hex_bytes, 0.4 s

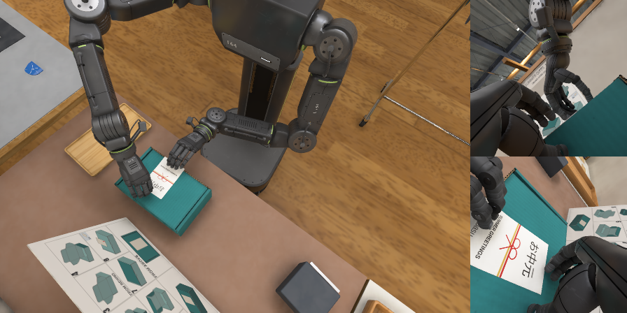R -225 769 262, -15 98 -11, 63 1 -78, 41, tips 13 14 104, 16 69 105, 3 65 105, -11 66 102, -24 67 92. L -142 780 334, -49 47 -73, 26 88 39, 31, tips 12 -17 104, 17 -61 106, 3 -61 105, -11 -61 102, -23 -63 92. Base. Camera 861, 5 91 42, 100 -6 0

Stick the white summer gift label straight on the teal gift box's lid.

8527E07ED8008008008648008008008007C97FB8008008008008008008008008008008007FA8008008009FB800800800800800800800800800800800800800800800800800800
